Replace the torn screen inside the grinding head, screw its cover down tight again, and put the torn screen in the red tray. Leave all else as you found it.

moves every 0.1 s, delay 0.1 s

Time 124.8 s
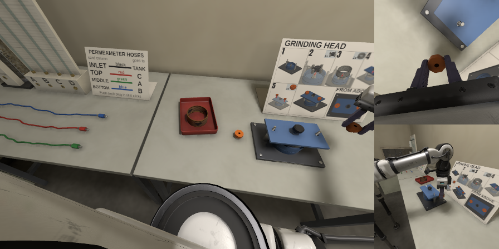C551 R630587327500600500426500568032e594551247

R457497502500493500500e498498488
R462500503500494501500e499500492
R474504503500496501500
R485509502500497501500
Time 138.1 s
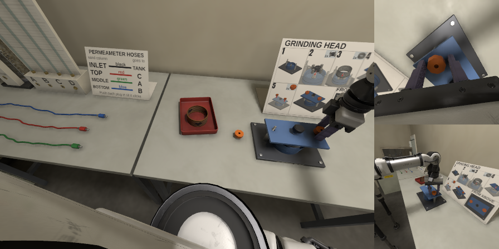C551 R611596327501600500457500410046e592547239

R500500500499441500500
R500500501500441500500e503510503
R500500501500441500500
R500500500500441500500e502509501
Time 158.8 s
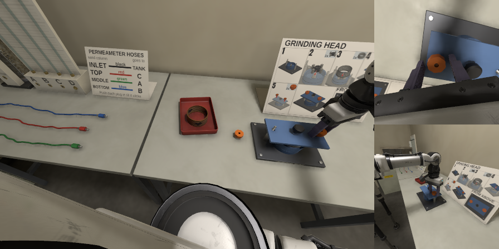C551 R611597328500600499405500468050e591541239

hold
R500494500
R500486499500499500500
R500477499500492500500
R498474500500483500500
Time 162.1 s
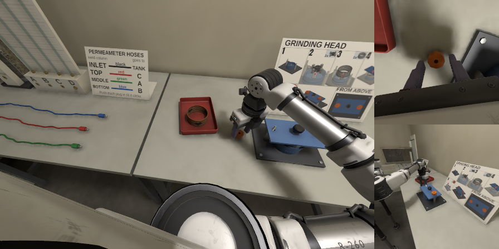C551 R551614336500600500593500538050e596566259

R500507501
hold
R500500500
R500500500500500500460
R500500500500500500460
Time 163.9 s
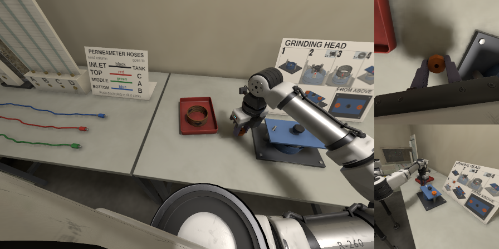C551 R551611336500600500593500538032e596566260

R500485500e499490501
R500492500
R500497500
hold
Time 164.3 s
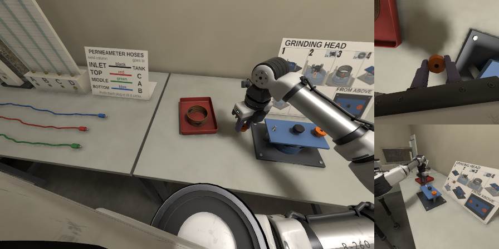C551 R551605336500600500593500537032e596562260

hold
R500494500500490500500e500494498
R499486500500478500500e498482498
R498477500500464500500e497477499
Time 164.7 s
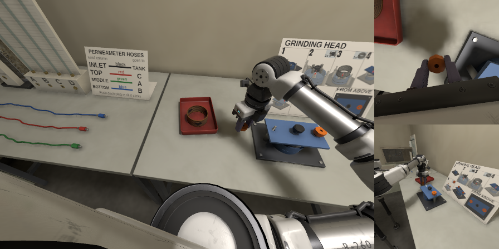C551 R551603336500600500589500546032e596561260

R499470500500453500500e496476499
R504468499500447500500e495474495
R510470497500445500500e496481492
R519476495500445500500e499495490
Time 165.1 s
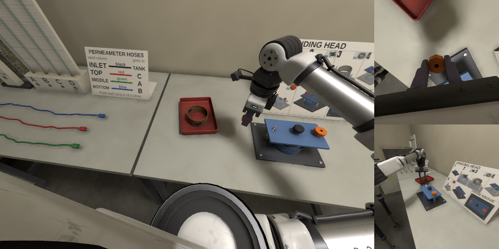C551 R552591336500600500539500592032e594551259

R526484494500445500500e500499486
R531492493500446500500e501503484
R532497492500447500500e499498481
R532500492500447500500e497493479
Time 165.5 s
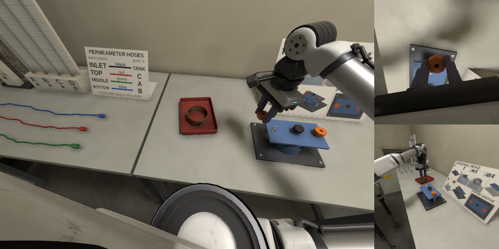C551 R563585334499600500462500593032e594549253

R530501492500447499500e495487481
R523504494500453499500e498496486
R516508496500462500500e501506493
R508512498500471500500
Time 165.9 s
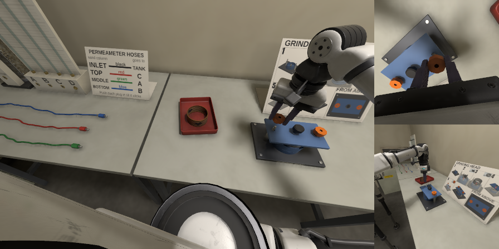C551 R574586332500600499411500546032e593546246

R503512499500477500500
R500509500500485500500
hold
hold
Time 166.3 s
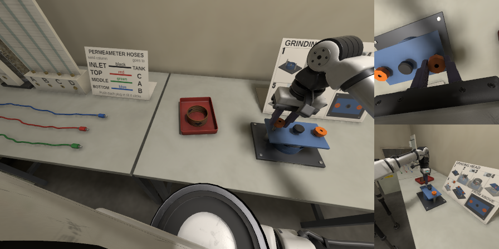C551 R575591331500600499402500519032e595552245

hold
R501502501
R501504501
R500505501
R500505500
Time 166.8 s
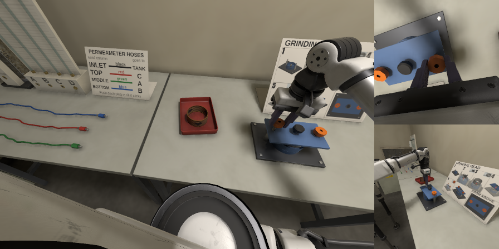C551 R576591332500600499402500519032e595553245

R500504500
R500504500
hold
hold
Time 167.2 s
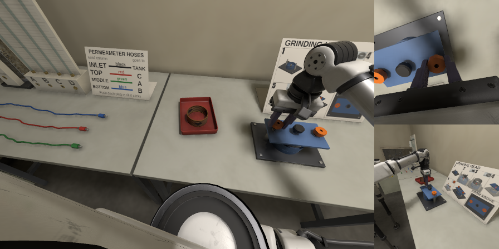C551 R576593332500600499402500519032e595554245

hold
R500502500
R500504500e500499498
R500505500
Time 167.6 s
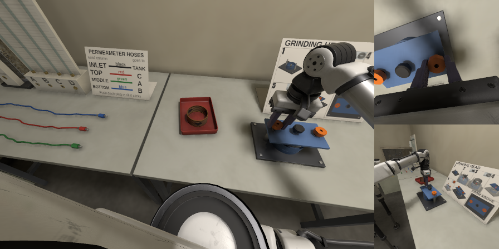C551 R576594332500600499402500519032e595554245

R500505500501502500500
R501505500500514500500
R501502501500530500500e498492498
R501502501500545500500
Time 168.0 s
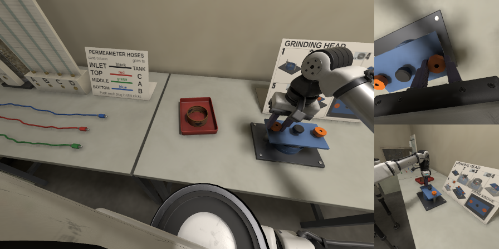C551 R576596332500600500405500532032e595554245

R501503501500555500500e496484496
R501503501500560500500
R501503501500561500500e494480496
R501503500500561500500
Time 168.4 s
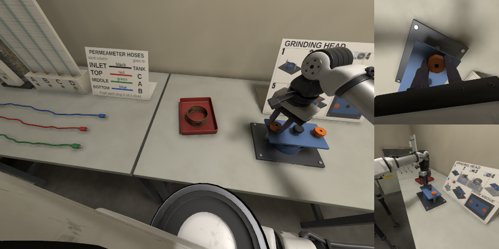C551 R576596331500600500466500594032e593546243

R501503500500561500500e493480497
R501503501500561500500e497491499
R501503501500561500500
R501503501500561500500e501503501
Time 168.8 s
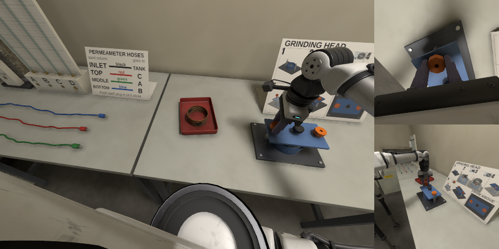C551 R576596331499600500541500591032e591541242

R500503501500562500500
R500503501500561500500e502505501
R500503500500561500500
R500503501500561500500e500501500
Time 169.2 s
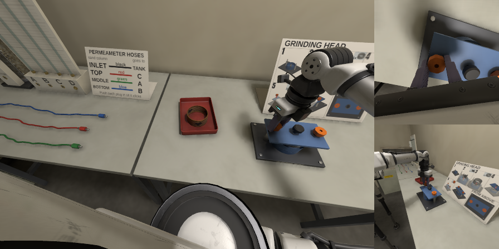C551 R576596331500600500596500527032e591541242

R500503501500561500500e501503501
R500503501500561500500
R500503500500561500500e500500500
R500503500500561500500
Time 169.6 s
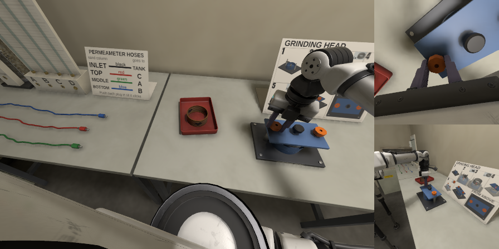C551 R575596331500600500582500443032e591540242

R500504501500561500500e502505501
R500504501500561500500
R500503501500561500500e502505501
R500503501500561500500
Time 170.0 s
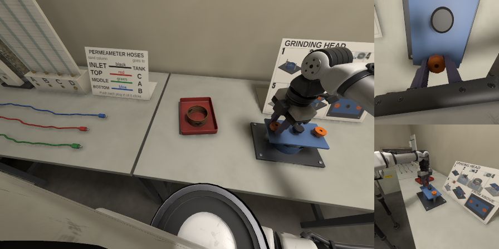C551 R575596331500600500509500400032e591540242

R500503501500560500500e502505500
R500503501500552500500
R500503501500540500514
R500503501500523500500
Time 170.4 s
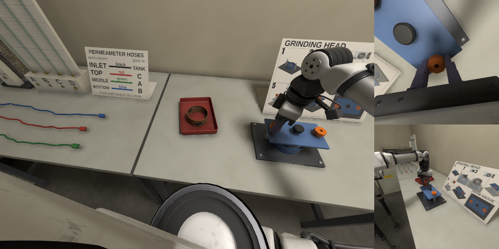C551 R575596332500600500436500423032e591541242

hold
hold
R500500500500498500500
R499500500500486500500
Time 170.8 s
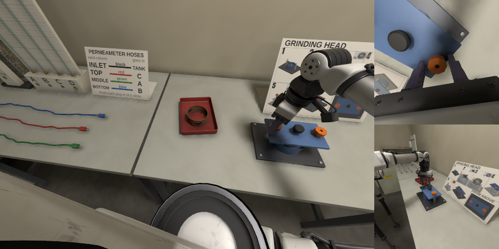C551 R575597332500600500426500432046e591540242

R499499500500471500500
R499499500500457500500
R500500500500447500500e506518502
R500500500500442500500
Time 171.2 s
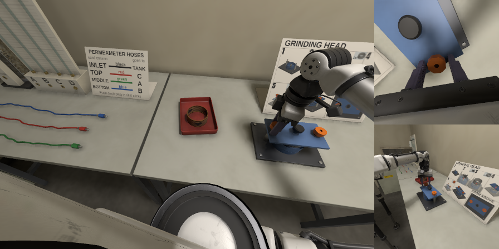C551 R575596332500600500466500406046e592544243

R501500500500441500500e505518503
R501500500500441500500
R501500500500441500500e504516502
R500500500500441500500e500499500
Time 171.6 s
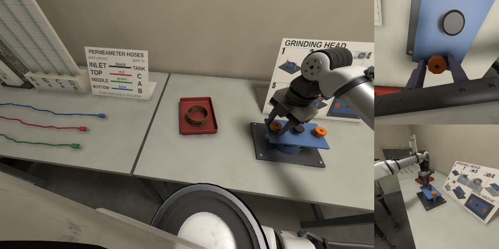C551 R575596331500600501548500413046e594552244

R500500500500441500500e499496500
R500500500500442500500e499497501
R500500500500442500500e499497501
R500499500500441499500
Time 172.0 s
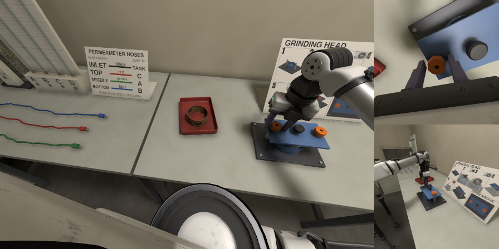C551 R575596331500600500599500489046e594552244

R500500499500441500500e500500500
R500501500500441500500e499496499
R500499500500441500500e500500502
R499499500500441500500e500499499
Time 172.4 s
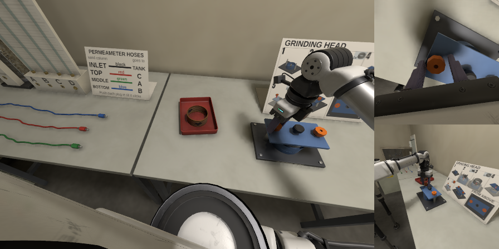C551 R576596331500600500580500560046e595552244

R500500500500441500500e500500500
R500499500500441500500e501504501
R500500500500441500500e499497501
R501500500500441500500e500499498
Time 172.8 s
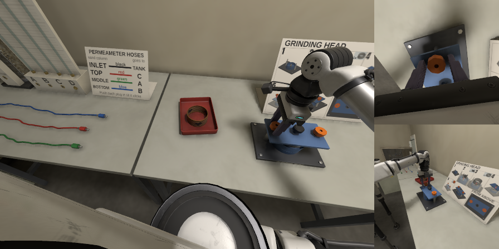C551 R576596331499600500506500600046e595553245

R500499499500441500500e499496499
R500500500500441500500e500499499
R500500499500443500500e501505500
R500500499500451500500
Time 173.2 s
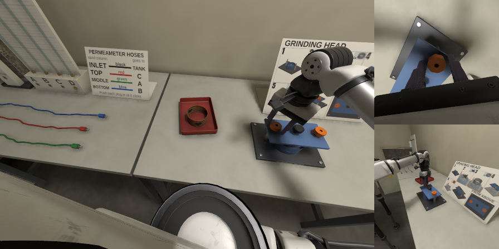C551 R576596331500600499429501570046e594552244

R500500500500462500460e502510502
R500501501500478500460
R500500500500492500460
R500500500500499500460
